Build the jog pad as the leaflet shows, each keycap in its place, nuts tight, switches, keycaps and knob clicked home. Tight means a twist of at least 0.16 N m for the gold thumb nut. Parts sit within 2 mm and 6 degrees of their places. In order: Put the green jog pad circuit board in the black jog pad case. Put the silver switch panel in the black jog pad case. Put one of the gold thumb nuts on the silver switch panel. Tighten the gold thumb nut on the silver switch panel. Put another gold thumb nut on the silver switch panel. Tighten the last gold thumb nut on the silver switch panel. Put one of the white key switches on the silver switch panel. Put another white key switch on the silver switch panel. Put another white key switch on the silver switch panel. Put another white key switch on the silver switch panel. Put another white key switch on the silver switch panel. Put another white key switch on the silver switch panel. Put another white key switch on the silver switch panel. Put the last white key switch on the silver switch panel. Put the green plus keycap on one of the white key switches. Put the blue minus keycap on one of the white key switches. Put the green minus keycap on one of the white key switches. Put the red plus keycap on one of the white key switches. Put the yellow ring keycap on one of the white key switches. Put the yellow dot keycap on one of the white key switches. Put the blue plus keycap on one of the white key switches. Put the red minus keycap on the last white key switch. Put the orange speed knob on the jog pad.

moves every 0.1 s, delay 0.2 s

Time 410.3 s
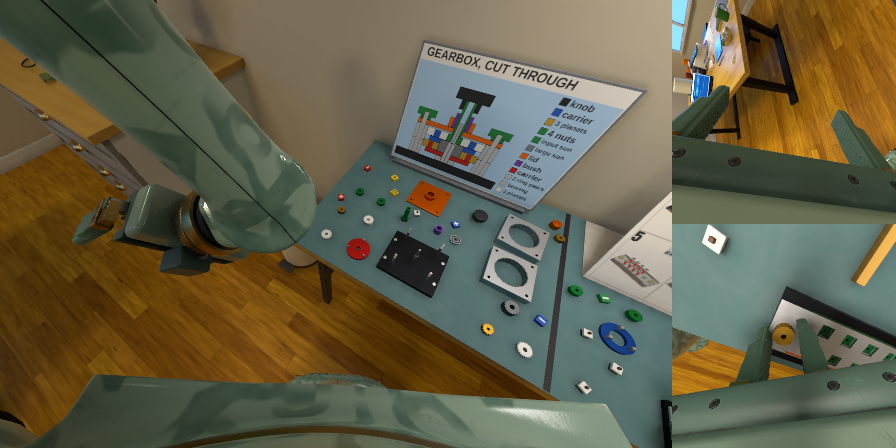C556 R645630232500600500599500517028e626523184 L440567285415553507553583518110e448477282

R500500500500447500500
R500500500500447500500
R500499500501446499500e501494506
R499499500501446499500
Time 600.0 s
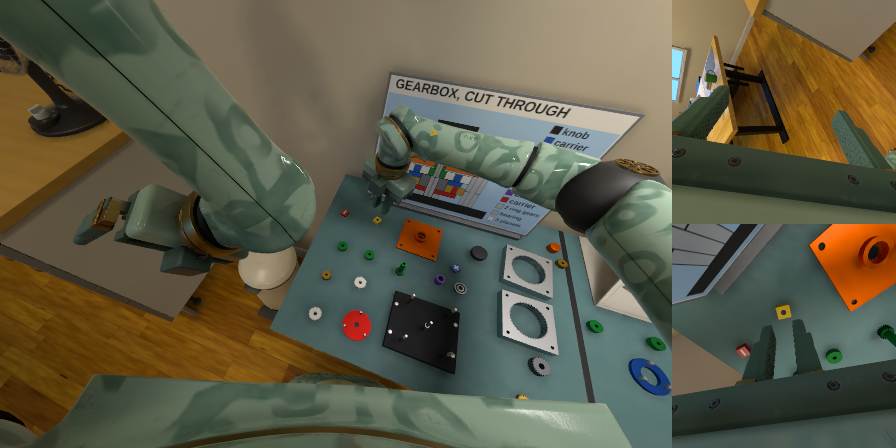C556 R529622341500600499565499424020e585557296 L440567285415553507553583518110e448477282

R500510500
R500519500500499500500
R500523500
R500523500
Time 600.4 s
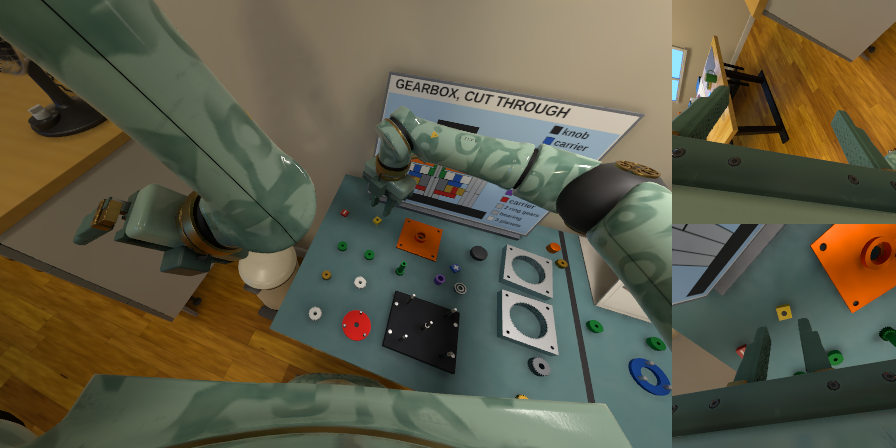C556 R529623341500600500565500424031e585558296 L440567285415553507553583518110e448477282

R500520500
R500516500
R500508499
R500503499
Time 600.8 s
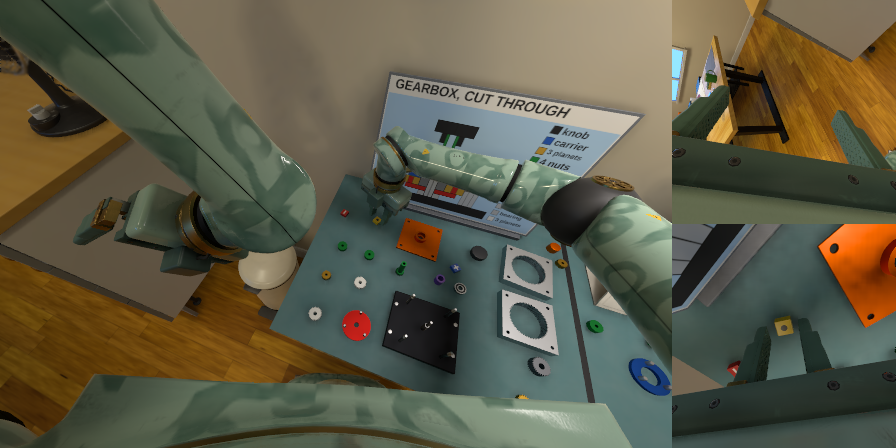C556 R529633341500600500565500424031e583563295 L440567285415553507553583518110e448477282

hold
hold
R500499500500500500469
hold
hold
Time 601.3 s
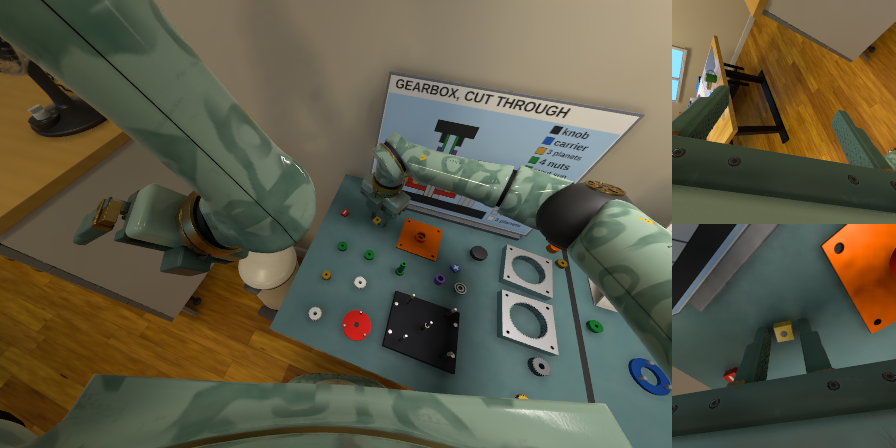C556 R529635341500600500566500424031e582564294 L440567285415553507553583518110e448477282

hold
R500498500
R500489499
R502478498
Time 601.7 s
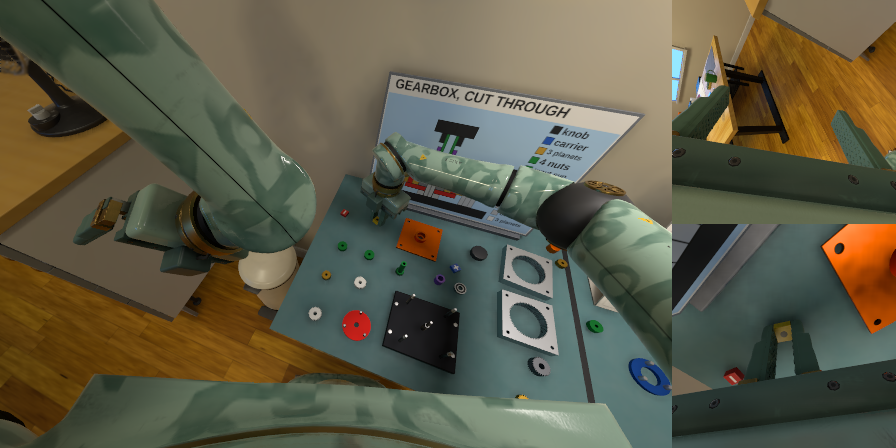C556 R529635341500600500566500424017e582564294 L440567285415553507553583518110e448477282

R510469491500499500500
R520467482500497500500
R532475472500496500500
R540486465499496500500
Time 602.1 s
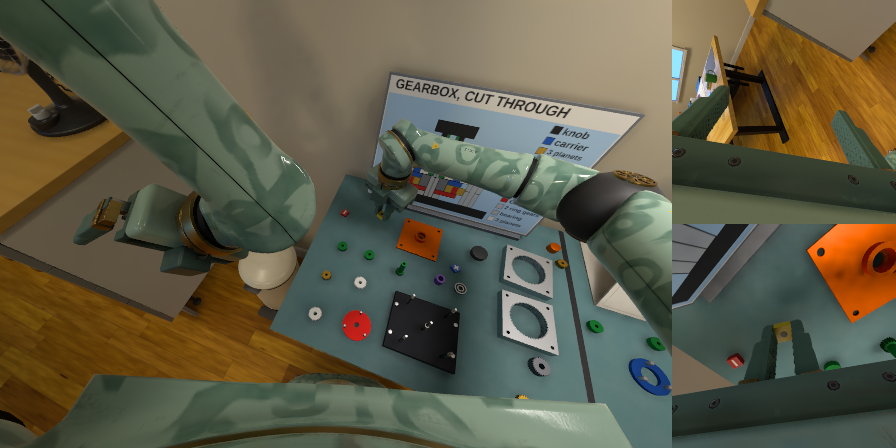C556 R532625339500600501566501425017e587560294 L440567285415553507553583518110e448477282

R544495461499496500500
R543499461499496500500
R544500461499496499500
R545501460499496499500
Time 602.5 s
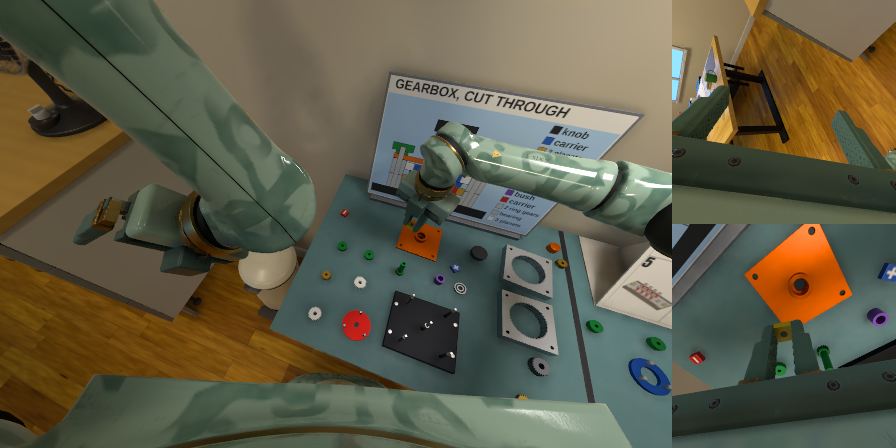C556 R548620325499600502571502429017e605556286 L440567285415553507553583518110e448477282

R545501461499496500500
R544501462499496500500
R544500461499497500500
R544500461499497500500
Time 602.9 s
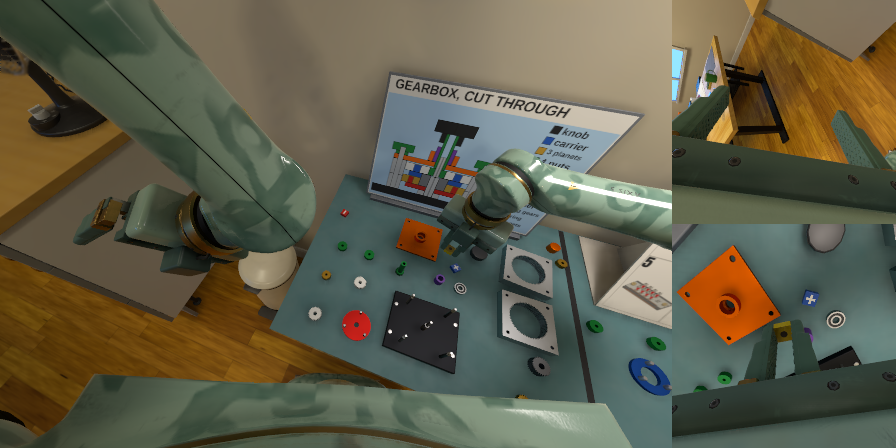C556 R567620309499600501575501433017e623553269 L440567285415553507553583518110e448477282

R544500461499496500500
R544501462500496499500
R543501462500496499500
R543500463500496500500
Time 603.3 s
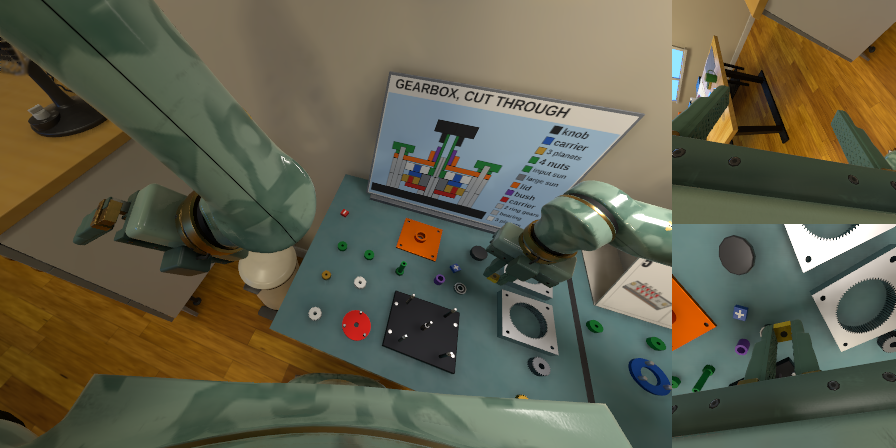C556 R585620293499600500578501438017e635547247 L440567285415553507553583518110e448477282

R544499463500496500500
R544500462500497500500e498476447
R543500462500497500500e494477448
R543500463500497500500e490480454
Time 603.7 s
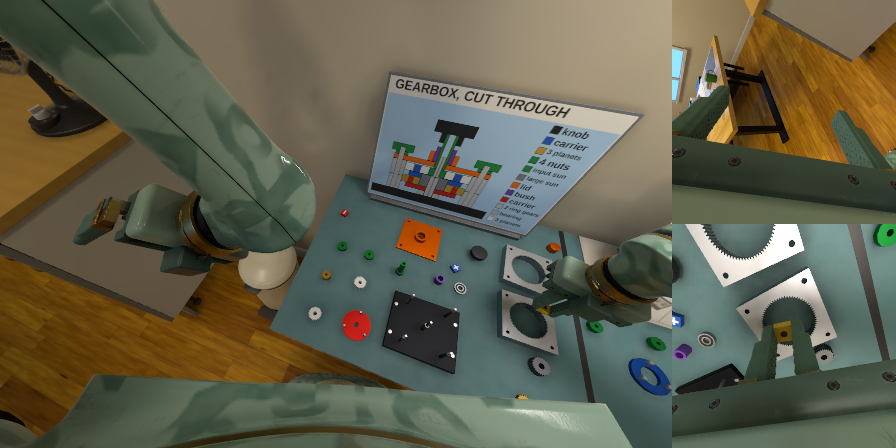C556 R604620277500600501582501442017e638536223 L440567285415553507553583518110e448477282

R544500462499497499500
R543500463500496499500
R544500463500496499500
R544500463500496500500
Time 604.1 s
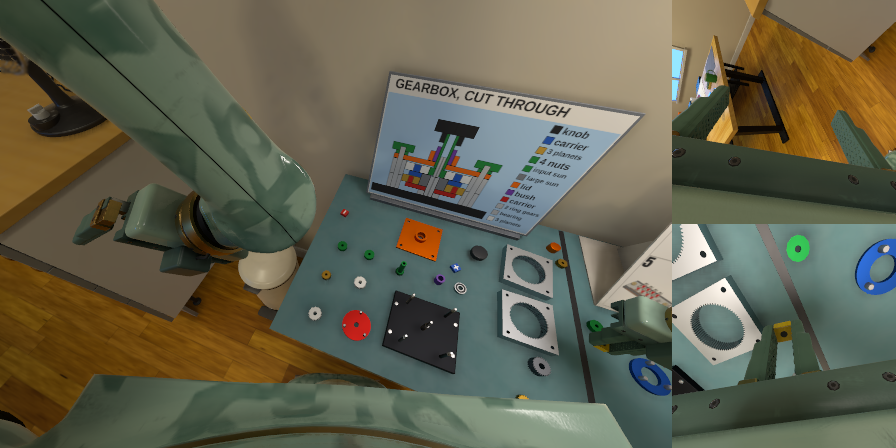C556 R622620261500600500584500446017e635527202 L440567285415553507553583518110e448477282

R544500463500497500500e487489476
R544500463500497499500e488493479
R544500463500496499500e490495483
R544500463500496499500
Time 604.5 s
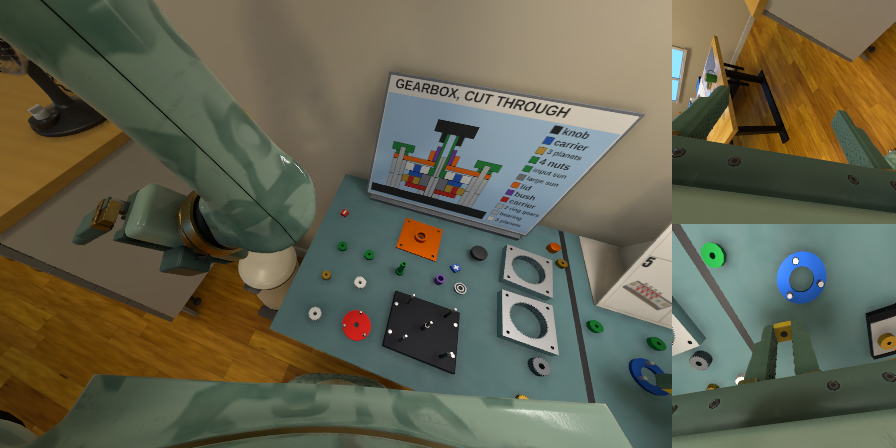C556 R641620245499600500587501451017e629520190 L440567285415553507553583518110e448477282

R544500463500496499500
R544500462500496499500
R544500462500496499500e498508494
R544500463500496499500e500512496
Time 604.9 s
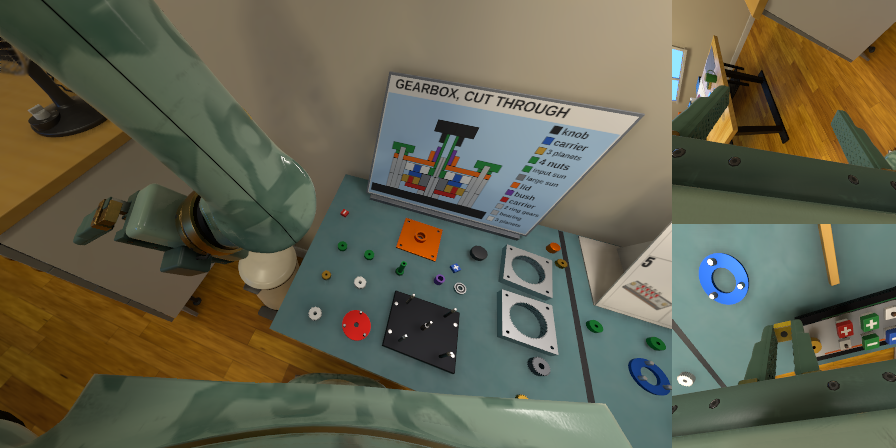C556 R659620229500600500590500456017e625519185 L440567285415553507553583518110e448477282

R544500463500496499500e503514500
R543500463500496499500e506514505
R539502467500496499500e508517508
R533503472499497499500e508519509
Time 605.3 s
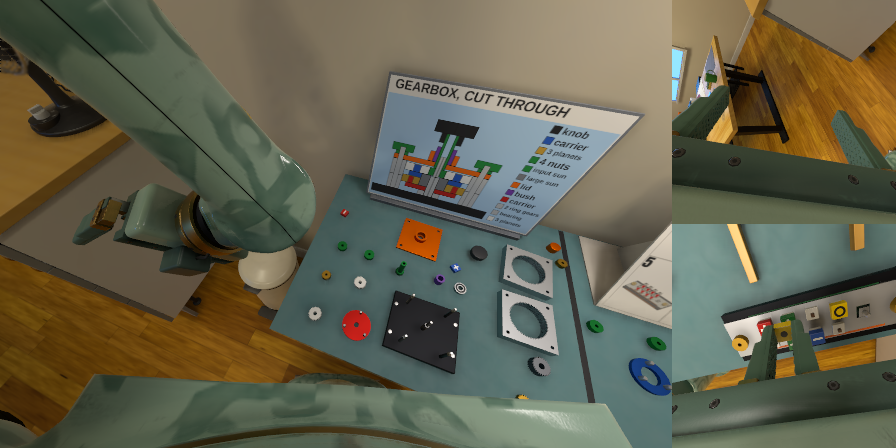C556 R678620213499600501592501461017e625523183 L440567285415553507553583518110e448477282

R519506482499498499500e506514507
R505508491e503507503
R498509496e500505499
R497508497
